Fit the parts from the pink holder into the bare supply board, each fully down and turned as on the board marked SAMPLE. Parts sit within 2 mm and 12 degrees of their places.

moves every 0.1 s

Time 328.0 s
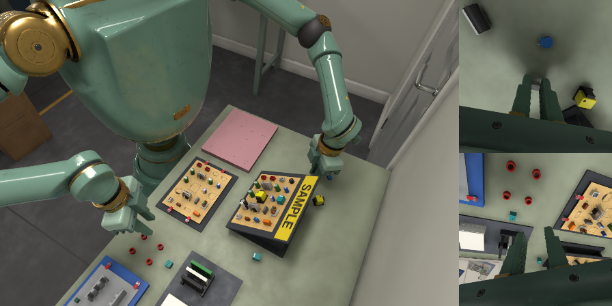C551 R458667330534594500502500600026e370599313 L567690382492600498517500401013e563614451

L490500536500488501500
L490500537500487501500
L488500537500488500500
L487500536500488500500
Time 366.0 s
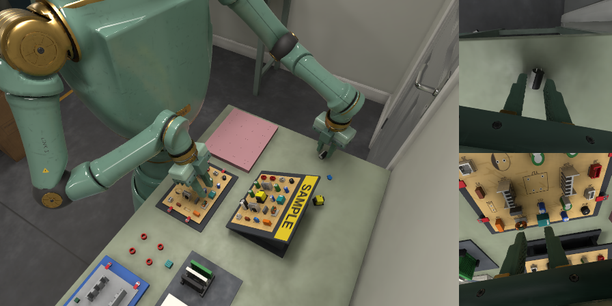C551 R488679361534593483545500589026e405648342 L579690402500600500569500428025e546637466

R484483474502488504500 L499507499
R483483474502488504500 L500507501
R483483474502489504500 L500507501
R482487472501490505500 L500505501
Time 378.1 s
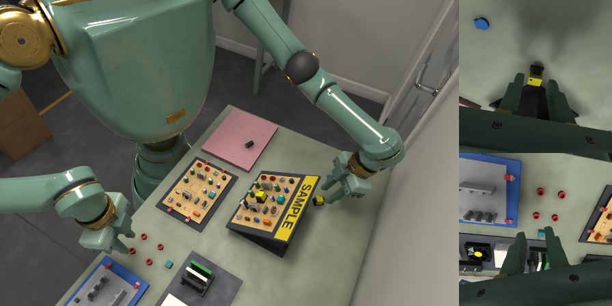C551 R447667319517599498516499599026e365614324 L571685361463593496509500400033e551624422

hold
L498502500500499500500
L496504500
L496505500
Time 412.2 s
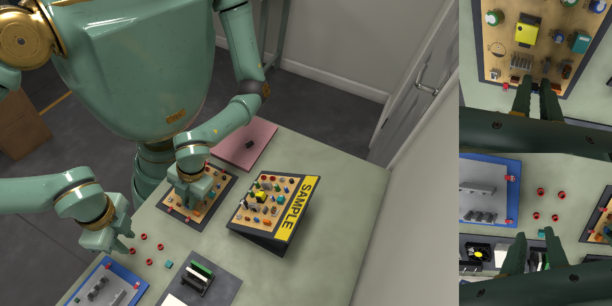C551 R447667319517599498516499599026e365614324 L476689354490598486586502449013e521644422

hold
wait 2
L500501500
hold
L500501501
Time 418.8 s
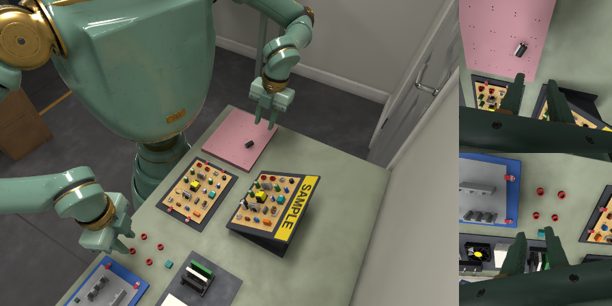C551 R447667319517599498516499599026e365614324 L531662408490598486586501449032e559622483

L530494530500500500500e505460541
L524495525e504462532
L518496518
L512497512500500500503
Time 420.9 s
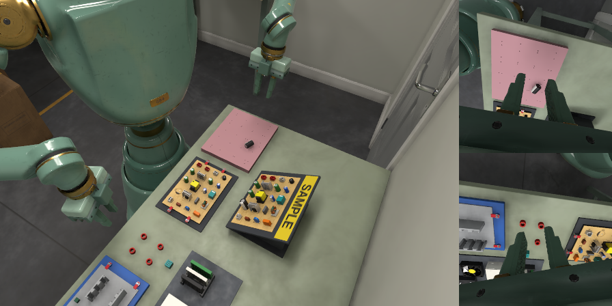C551 R434667336517599498516499599026e352614341 L530660437490599486586501449030e547602516

hold
hold
R502500501501501500500
R508500508504506501500
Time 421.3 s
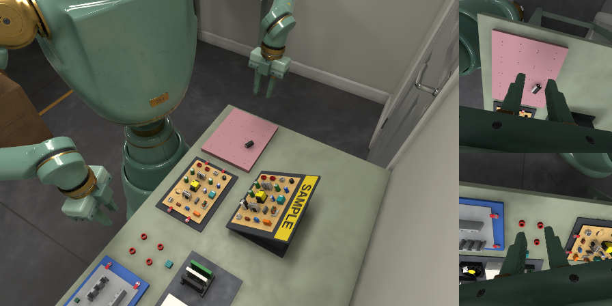C551 R434667337517599499518498598026e352615341 L530660437490599486586501449030e547602516

R516500514508511502500
R521500517510513503500
R522500517510514503500
R520499517510514503500
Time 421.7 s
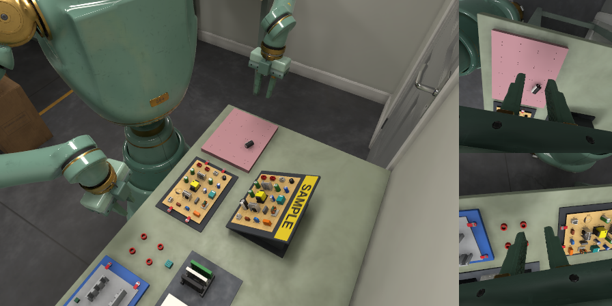C551 R443667344514599510537485592026e362620338 L530660437490599486586501449030e547602516

R519499517511514503500
R519500517511514502500
R521499517511514502500
R521498517510514502500
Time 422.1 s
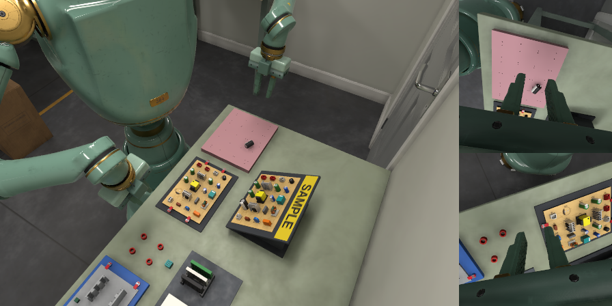C551 R452666351513596523557473578026e371623336 L530660437490599486586501449030e547602516

R521499516510514503500e520509501
R521500517510514503500
R521500517510514502504
R522499517511514502500
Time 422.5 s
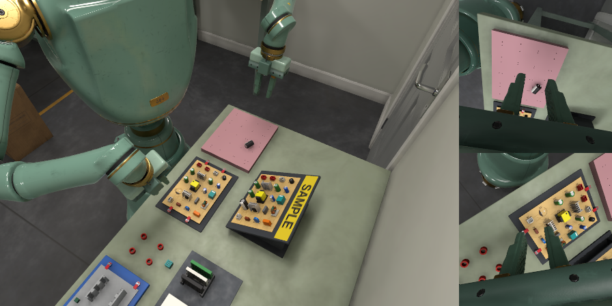C551 R462667358515592535573466559030e380626337 L530660437490599486586501449030e547602516

R522499516511514502500
R521500516510514502497
R521500516510514502500e514510507
R521499517510514502500e514511508
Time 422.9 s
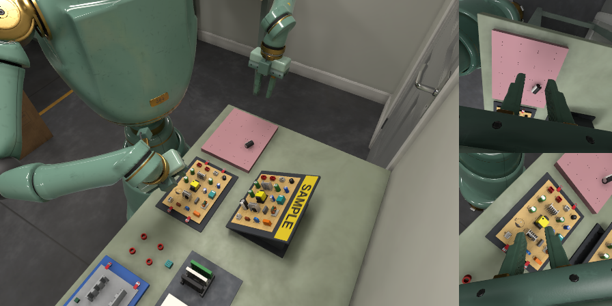C551 R472666365521587546585461536027e387630339 L530660437490599486586501449030e547602516

R522499517510514502500e514510508
R522499517510514502500e513509508
R521499516510514502500e512508509
R521499516510514503500e512508510
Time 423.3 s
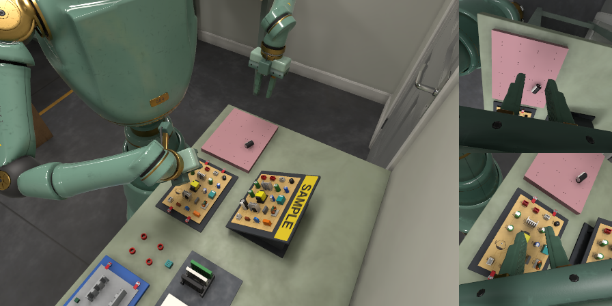C551 R481666372528580553591461511027e393634342 L530660437490599486586501449030e547602516

R522498516510514502500
R523498516510514502500
R522499516510514502500
R519503517510513502500
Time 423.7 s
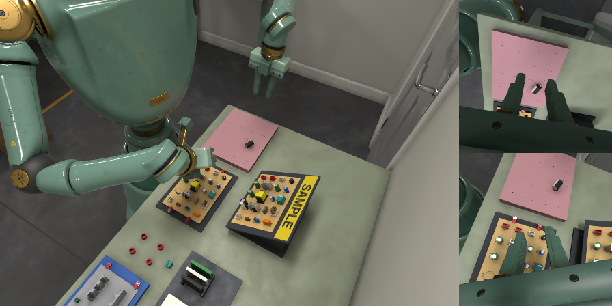C551 R491666378537572558592465486027e398637347 L530660437490599486586501449030e547602516

R517505518510513502500
R516506517510513502500
R516506517509513502500
R516506518509513502500e503514521
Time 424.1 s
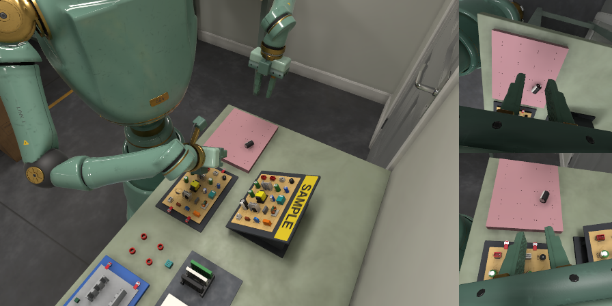C551 R499669386546565561589472463027e401642353 L530660437490599486586501449030e547602516

R516507517509513502500
R515507517509513502500
R515506517509514502500
R515505517509514502500
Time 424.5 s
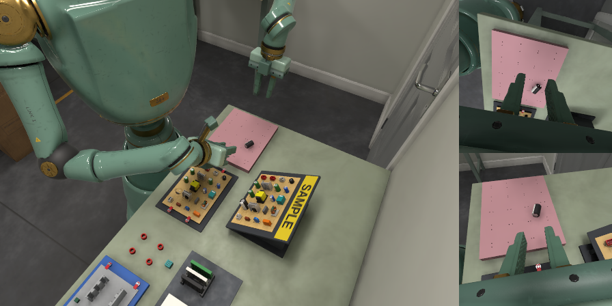C551 R505672393556558559580482443027e402647362 L530660437490599486586501449030e547602516

R515505516509513502500
R516506516510513502500
R516507517510513502500
R514507517509513503500
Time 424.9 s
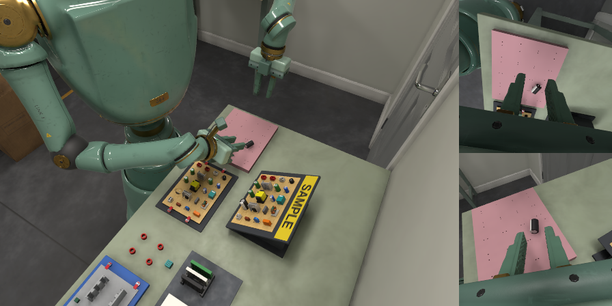C551 R512676400565552556567495426027e404651372 L530660437490599486586501449030e547602516

R514508516508512503500
R514514516505507501500
R513519516
R507513510500501500500
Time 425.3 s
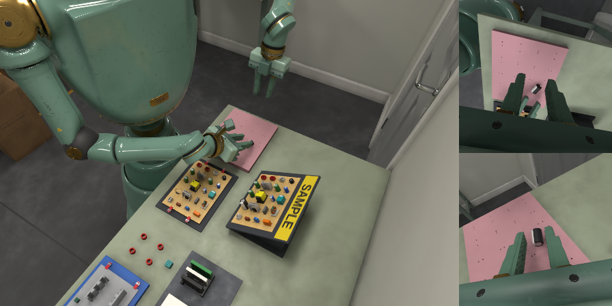C551 R518682407569550553561501421027e408653381 L530660437490599486586501449030e547602516

R502504503
hold
hold
R501504501
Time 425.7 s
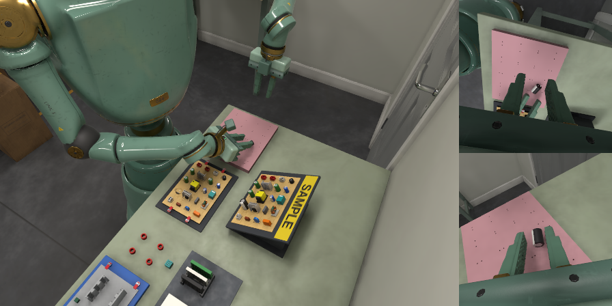C551 R519682407569550553560501420027e408653382 L530660437490599486586501449030e547602516

R503508502
R504509503499501500500
R504508503
R503508503
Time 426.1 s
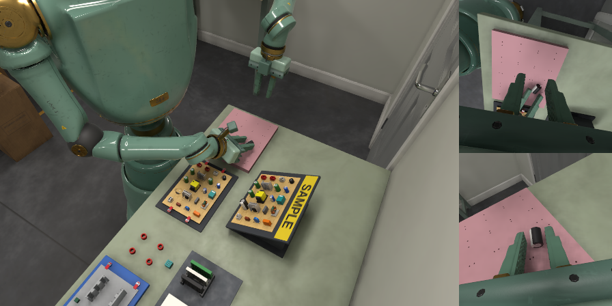C551 R520687408569550552560500420027e410653384 L530660437490599486586501449030e547602516

R502506502
R501503501
hold
hold
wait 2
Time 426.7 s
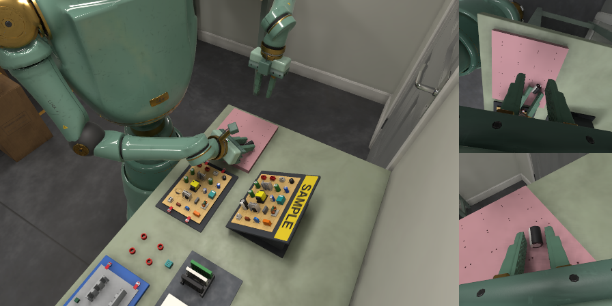C551 R521688409569550552560500420027e410653384 L530660437490599486586501449030e547602516

R500499500500500500496
hold
R500500500500500500496
hold
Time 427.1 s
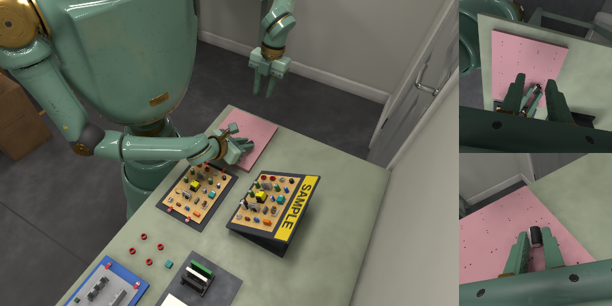C551 R521688409569550552560500420020e410653384 L530660437490599486586501449030e547602516

R500500500500500500496
R500499500
R500499500500500500496
hold
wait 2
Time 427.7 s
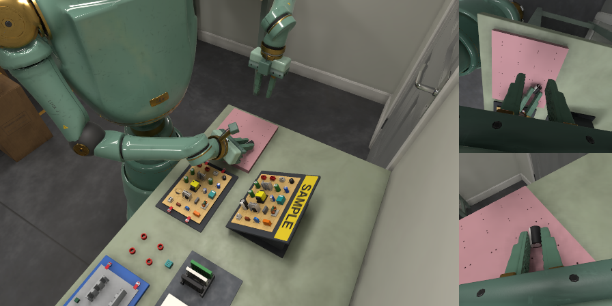C551 R521688409569550552560500420017e411653384 L530660437490599486586501449030e547602516

R500490501
R499481500499499499500
R494483493494496499500
R489489487489493500500
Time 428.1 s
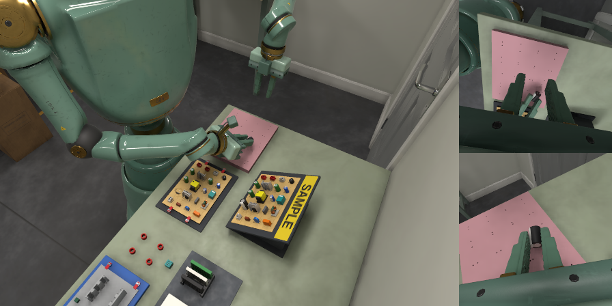C551 R519682407568553551563494422017e410653382 L530660437490598486586501449030e547602516

R487492483487491500500
R488492483486491499500
R489492484486491499500
R488492484486491500500
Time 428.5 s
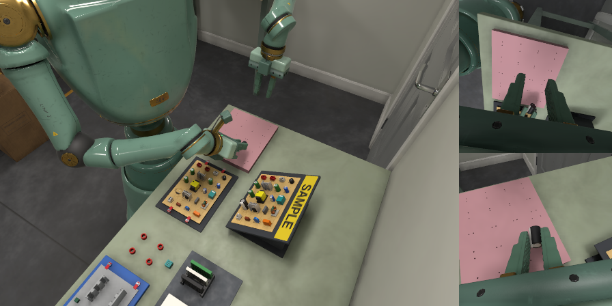C551 R514678400562563547572478434017e408651373 L530660437490598486586501449030e547602516

R488492484486491500500
R488493485486491499500
R487495486487490498500
R486497488489489498500
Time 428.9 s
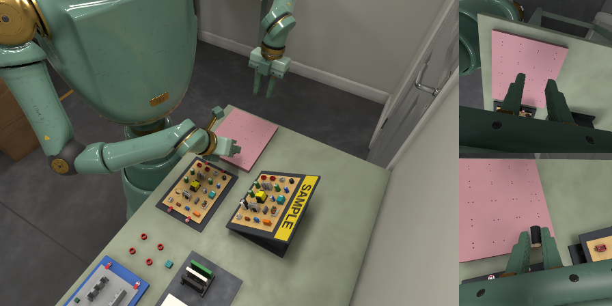C551 R509675393557571542580465451017e406648366 L530660437490598486586501449030e547602516

R486497488490489498500
R486498487489489498500
R486498488489489497500
R486498489489489497500
